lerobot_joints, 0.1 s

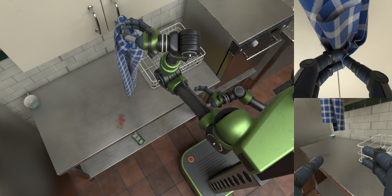R joints -28 -26 125 85 -59 10, 374 89 1101, 69 72 0, 72 -69 0, 70, tips 0 -44 145, 12 43 147, -12 43 147. L joints 4 74 126 -56 -103 -119, 557 378 1688, 94 31 -14, -29 95 15, 0, tips 0 8 145, 12 -7 146, -12 -7 147. Torso joints 698. Camera 12 596 2360, 36 -19 -91, -51 -86 -3
{"right_j1.pos": -27.6, "right_j2.pos": -26.0, "right_j3.pos": 124.8, "right_j4.pos": 84.7, "right_j5.pos": -59.3, "right_j6.pos": 10.3, "right_grip.pos": 55, "right_thumb_x.pos": 0.0, "right_thumb_y.pos": -44.0, "right_thumb_z.pos": 145.2, "right_index_x.pos": 11.5, "right_index_y.pos": 42.9, "right_index_z.pos": 146.5, "right_middle_x.pos": -11.5, "right_middle_y.pos": 42.9, "right_middle_z.pos": 146.5, "left_j1.pos": 4.1, "left_j2.pos": 74.4, "left_j3.pos": 126.4, "left_j4.pos": -55.6, "left_j5.pos": -102.8, "left_j6.pos": -118.6, "left_grip.pos": 0, "left_thumb_x.pos": 0.0, "left_thumb_y.pos": 8.3, "left_thumb_z.pos": 145.3, "left_index_x.pos": 11.5, "left_index_y.pos": -6.9, "left_index_z.pos": 146.2, "left_middle_x.pos": -11.5, "left_middle_y.pos": -6.6, "left_middle_z.pos": 146.8, "t1.pos": 698.2}

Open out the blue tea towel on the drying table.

{"right_j1.pos": -27.6, "right_j2.pos": -26.0, "right_j3.pos": 124.8, "right_j4.pos": 84.7, "right_j5.pos": -59.3, "right_j6.pos": 10.3, "right_grip.pos": 56, "right_thumb_x.pos": 0.0, "right_thumb_y.pos": -44.3, "right_thumb_z.pos": 145.2, "right_index_x.pos": 11.5, "right_index_y.pos": 42.5, "right_index_z.pos": 146.6, "right_middle_x.pos": -11.5, "right_middle_y.pos": 42.5, "right_middle_z.pos": 146.6, "left_j1.pos": 4.1, "left_j2.pos": 74.4, "left_j3.pos": 126.4, "left_j4.pos": -55.6, "left_j5.pos": -102.8, "left_j6.pos": -118.5, "left_grip.pos": 0, "left_thumb_x.pos": 0.0, "left_thumb_y.pos": -13.2, "left_thumb_z.pos": 133.2, "left_index_x.pos": 11.5, "left_index_y.pos": 9.2, "left_index_z.pos": 138.8, "left_middle_x.pos": -11.5, "left_middle_y.pos": 9.9, "left_middle_z.pos": 138.5, "t1.pos": 698.2}
